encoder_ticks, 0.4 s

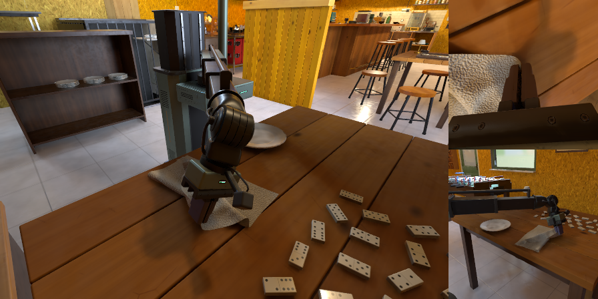R joints 39 198 180 -22 -77 -29, 648 -565 30, -5 -43 -90, -11 -89 44, 2. Torso joints 474. Camera 906 -750 359, -62 61 -50, 70 71 1
2487,198,180,1792,1176,1715,2,474

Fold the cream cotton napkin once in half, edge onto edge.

2419,183,165,1598,1193,1848,5,476
